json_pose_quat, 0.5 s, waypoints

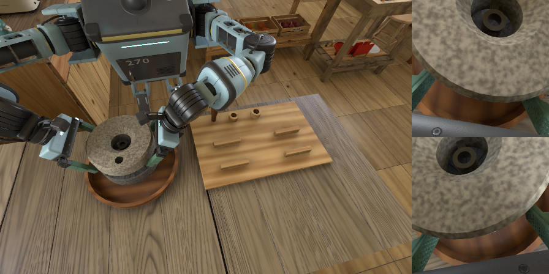R 530 -195 123, 8 57 -82, 99 -14 0, 110. L 549 -40 121, -8 -57 -82, -99 13 0, 110. Base. Camera 877 26 634, -52 16 -84, 26 97 3
{"right": {"position": [0.530, -0.195, 0.123], "rotation": [0.197, -0.720, -0.627, -0.225], "gripper": 0.110}, "left": {"position": [0.549, -0.040, 0.121], "rotation": [0.228, 0.629, -0.716, 0.198], "gripper": 0.110}, "base": [0.000, 0.000, 0.000]}

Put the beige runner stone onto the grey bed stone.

{"right": {"position": [0.529, -0.184, 0.125], "rotation": [0.205, -0.712, -0.628, -0.236]}, "left": {"position": [0.545, -0.050, 0.124], "rotation": [0.237, 0.627, -0.711, 0.212]}}
